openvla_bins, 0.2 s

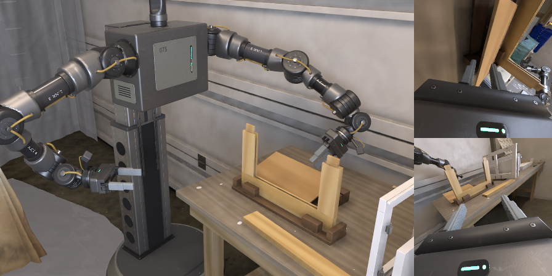R -225 126 1236, 99 3 -10, -11 39 -92, 80. L 389 87 1440, -71 70 3, -54 -53 -66, 32. Camera 731, -2 -92 -39

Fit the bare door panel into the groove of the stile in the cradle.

128 128 128 128 128 128 184 122 134 128 128 128 128 74
